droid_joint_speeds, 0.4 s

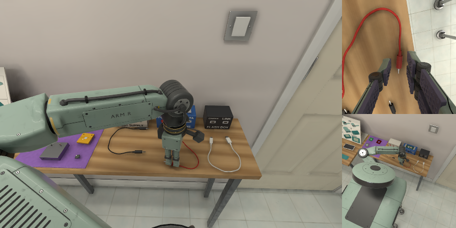R joints -70 110 79 136 -112 -83 -142, 547 -10 51, 0 0 -100, -97 25 0, 27. Torso joints 578. Base. Head 0 41. Camera 240 0 516, 75 0 -66, 0 -100 0

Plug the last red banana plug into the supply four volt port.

[0.01, -0.03, 0.05, 0.02, 0.06, 0.02, 0.04, 0.78, 0.000, 0.000, 0.000, 0.000, 0.00, 0.00]
